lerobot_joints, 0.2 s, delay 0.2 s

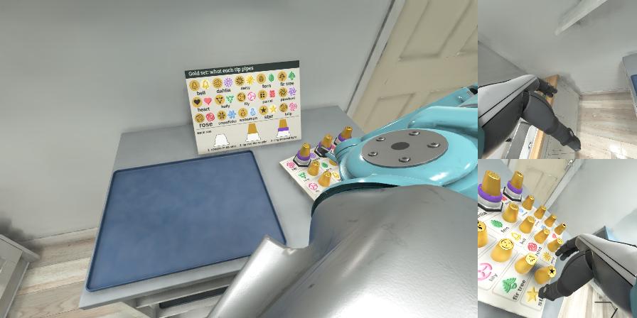R joints 64 120 -117 138 37 -78 161, 60 -540 896, 0 0 -100, -55 -84 0, 75, tips 15 2 125, 21 92 125, 4 92 126. L joints 123 25 -53 64 66 -116 31, 520 226 1426, 0 0 -100, -100 0 0, 96, tips 15 12 123, 21 -106 124, 4 -106 125. Torso joints 347. Base. Head -52 46. Camera 104 -63 1404, 43 -55 -72, -79 -62 0
{"right_j1.pos": 63.8, "right_j2.pos": 120.3, "right_j3.pos": -116.7, "right_j4.pos": 138.2, "right_j5.pos": 37.4, "right_j6.pos": -78.2, "right_j7.pos": 161.3, "right_grip.pos": 78, "right_thumb_x.pos": 15.0, "right_thumb_y.pos": 2.5, "right_thumb_z.pos": 124.7, "right_index_x.pos": 21.1, "right_index_y.pos": 92.1, "right_index_z.pos": 125.4, "right_middle_x.pos": 3.7, "right_middle_y.pos": 91.8, "right_middle_z.pos": 125.5, "left_j1.pos": 123.4, "left_j2.pos": 25.5, "left_j3.pos": -52.7, "left_j4.pos": 64.5, "left_j5.pos": 66.3, "left_j6.pos": -115.6, "left_j7.pos": 30.8, "left_grip.pos": 100, "left_thumb_x.pos": 15.2, "left_thumb_y.pos": 12.0, "left_thumb_z.pos": 123.1, "left_index_x.pos": 21.2, "left_index_y.pos": -105.7, "left_index_z.pos": 124.2, "left_middle_x.pos": 4.1, "left_middle_y.pos": -106.2, "left_middle_z.pos": 125.3, "t1.pos": 347.4, "forward.pos": 0.0, "left.pos": 0.0, "turn_left.pos": 0.0, "pan.pos": -52.0, "tilt.pos": 46.0}

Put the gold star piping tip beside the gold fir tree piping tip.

{"right_j1.pos": 64.8, "right_j2.pos": 121.5, "right_j3.pos": -108.0, "right_j4.pos": 141.6, "right_j5.pos": 41.2, "right_j6.pos": -83.1, "right_j7.pos": 153.2, "right_grip.pos": 100, "right_thumb_x.pos": 15.0, "right_thumb_y.pos": -12.5, "right_thumb_z.pos": 122.7, "right_index_x.pos": 21.1, "right_index_y.pos": 106.1, "right_index_z.pos": 124.4, "right_middle_x.pos": 3.7, "right_middle_y.pos": 106.8, "right_middle_z.pos": 125.5, "left_j1.pos": 123.2, "left_j2.pos": 25.5, "left_j3.pos": -52.7, "left_j4.pos": 64.6, "left_j5.pos": 66.3, "left_j6.pos": -115.5, "left_j7.pos": 30.9, "left_grip.pos": 100, "left_thumb_x.pos": 15.2, "left_thumb_y.pos": 12.0, "left_thumb_z.pos": 123.1, "left_index_x.pos": 21.2, "left_index_y.pos": -105.7, "left_index_z.pos": 124.2, "left_middle_x.pos": 4.1, "left_middle_y.pos": -106.2, "left_middle_z.pos": 125.3, "t1.pos": 348.5, "forward.pos": 0.0, "left.pos": 0.0, "turn_left.pos": 0.0, "pan.pos": -52.0, "tilt.pos": 46.0}
